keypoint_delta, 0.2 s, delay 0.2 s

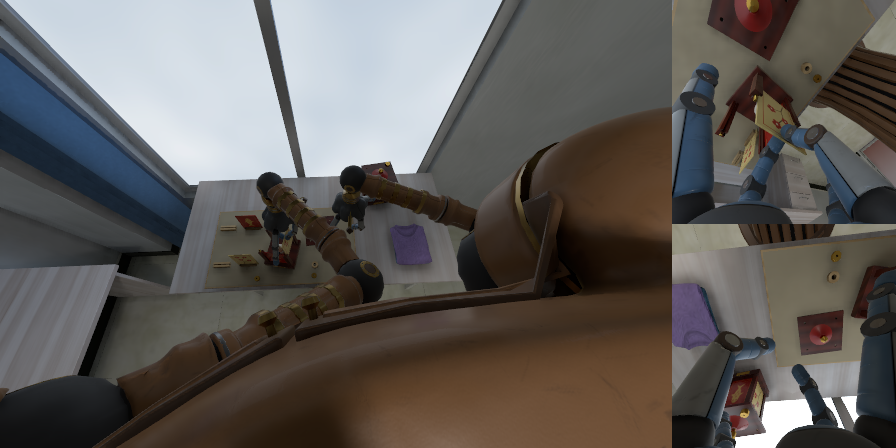R 50 836 420, 0 100 0, -67 0 74, 42, tips 0 -31 179, 142 0 161, 0 31 179, -146 0 158. L -210 856 358, -1 98 -21, 99 -2 -15, 0, tips 0 7 179, 121 0 175, 0 -10 179, -121 0 175. Camera 1846, 0 90 44, 100 0 0

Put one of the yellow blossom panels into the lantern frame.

R500500500497500503503500497t500500500i504500496m500499500 L501539499499500502499500502t500486492i500500500m500521485r500500500
